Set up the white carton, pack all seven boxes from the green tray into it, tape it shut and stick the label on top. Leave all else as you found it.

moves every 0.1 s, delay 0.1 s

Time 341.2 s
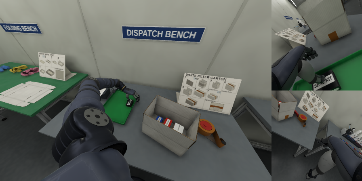C540 R620573196500600500539500592096t515488623i521605624m504606625r488606621l472604602e572556113 L494651394529593479411535529067t515494624i521412625m504412625r488411622l473411609e437577351 E553539

L500505504
L500504511t501502500
L500504515t499504500
L499504515t497506500
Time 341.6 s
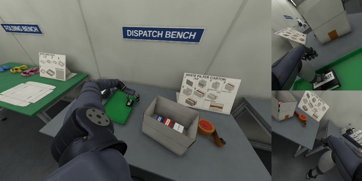C540 R620573197500600500539500592096t515488623i521605624m504606625r488606621l472604602e572556114 L493651397529594479411534529064t518491624i521412625m504412625r488411622l473411609e442580352 E553539

L499503514t496508500
L500503513t495509500
L500504509t494509499
Lt494510499
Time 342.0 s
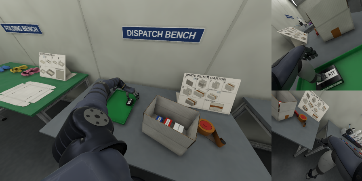C540 R620573197500600500539500592096t515488623i521605624m504606625r488606621l472604602e572556114 L493651403529593479411534529064t518491625i521412625m504412625r488411622l473411609e452584354 E553539

L500504501500500500500t493510499
Lt493511499
hold
Lt494511499
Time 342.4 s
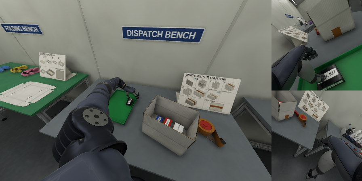C540 R620573197500600500539500592096t515488623i521605624m504606625r488606621l472604602e572556114 L493651404529594479410534529066t516493625i521412625m504412625r488411622l473411609e452584354 E553539

hold
Lt494511499
Lt494511498
hold
Lt495510498
hold
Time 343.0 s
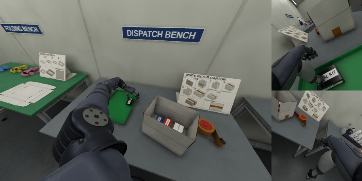C540 R620573197500600500539500592096t515488623i521605624m504606625r488606621l472604602e572556114 L493651404528594480410533529068t514495624i521412625m504412625r488411622l473411609e452584354 E553539

hold
Lt496509499
hold
L499502500t497508499
L497491500501500503500e478493497
L493479501502500507500t498506499e467484496
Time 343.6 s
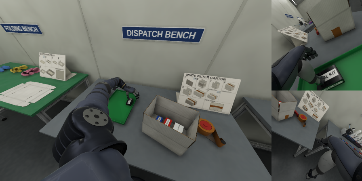C540 R620573196500600500539500592096t515488623i521605624m504606625r488606621l472604602e572556113 L492650403526594480410531529074t512501623i521412625m504412625r488411622l473411609e447583353 E553539

L489477502504500511500t502497501e471479497
L488484501506500514500t503493501
L487489501506500516500t503494501
L487492502505500516500
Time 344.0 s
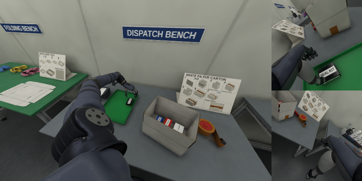C540 R620573197500600500539500592096t515488623i521605624m504606625r488606621l472604602e572556114 L486643404506599488405509531069t514496624i521412625m504412625r488411622l473410609e436573352 E553539

L492496502503500510500
hold
L499500500
hold
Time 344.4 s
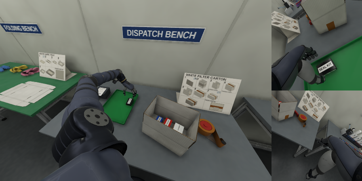C540 R620573196500600500539500592096t515488623i521605624m504606625r488606621l472604602e572556113 L484642405497599490405500531069t515495624i521412625m504412625r488411622l473410609e435571352 E553539

hold
hold
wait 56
L500508498t500496500i500503500m500503500r500503500l499502500
L501516496500499500500t500495500i500505500m500505500r500505500l499504500
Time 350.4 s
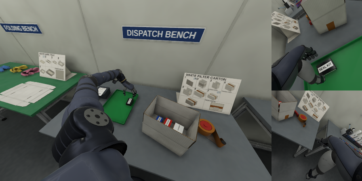C540 R620573196500600500539500592096t515488623i521605624m504606625r488606621l472604602e572556113 L484643404497599490405500531067t515495624i521412625m504412625r488412622l473412609e435572352 E553539

L501519495t500495500r500505500l499502500
L501520495500499500500t501495500m500501500l499500499
L501522497500499500500t500498500m500501500l499496498
L500524499t500494500i500504500m500502500l499497498
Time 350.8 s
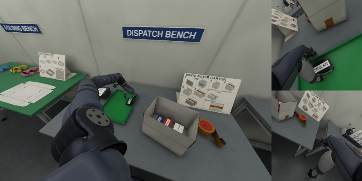C540 R620573196500600500539500592096t515488623i521605624m504606625r488606621l472604602e572556113 L484652402497599490404500529057t515489624i521417625m504416625r488416622l473418611e436575351 E553539

L500521500t500501500i500501500m500501500l499497498
L500515500l499497498
L500507500l499497498
Lt500501500m499498501l499497498
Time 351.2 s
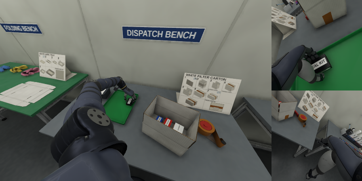C540 R620573197500600500539500592096t515488623i521605624m504606625r488606621l472604602e573556114 L484658403498600490404501529056t515489624i521418625m504418624r488417622l473418611e439579352 E553539

Ll499497498
Ll499496498
L500505500m500498501l499496498
Lm500497502l499496498
Ll499497498
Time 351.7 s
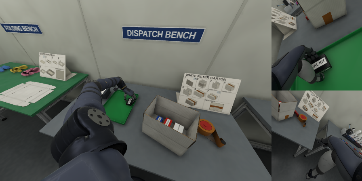C540 R620573197500600500539500592096t515488623i521605624m504606625r488606621l472604602e573556114 L484658403499600490404502529056t515489624i521418625m504418626r488417622l473418611e439579352 E553539

Ll499497498
Lm499498501l499497498
Ll499496498
Lm499497500l499496498
Lt500498500i500502500m499501500r500502500l499494498
Lt500495500i500505500m500505500r500505500l499496498
Lt500495500l499497498
Lt500495500i500505500m500505500r500505500l499497498
Lt500496500i500505500m499505500r500505500l499497498
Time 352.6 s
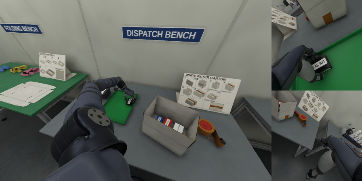C540 R620573197500600500539500592096t515488623i521605624m504606625r488606621l472604602e572556114 L484658403499600490404502529049t515485624i521422625m505421625r488422622l474418611e439579352 E553539

Lt500501500i501500500r500505500l499497498
Lm499505500r500499500l499492498
Lt500498500i500502500m500499500r499500500
Lt500488499i500506499m500499500r500501500
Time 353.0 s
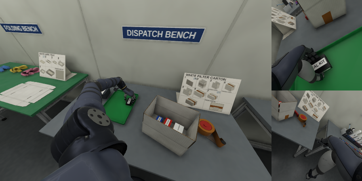C540 R620573196500600500539500592096t515488623i521605624m504606625r488606621l472604602e572556113 L484659402498599490404501529048t515487624i521423626m504425625r488423622l473412610e439579351 E553539

Lt501480497i499510498m500501499
L501499499t501478496i500511498m500504499r500503499
L502484499l500501500
L503462499i500513498m501506499
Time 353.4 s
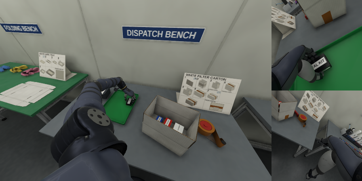C540 R620573196500600500539500592096t515488623i521605624m504606625r488606621l472604602e572556113 L484656402497599490404500529044t515483624i521424625m504424625r487425621l473410609e438578351 E553539

L510452494500502500500
L520454486500504500500l500502500
L527458482500504500500
L530461481499505500500
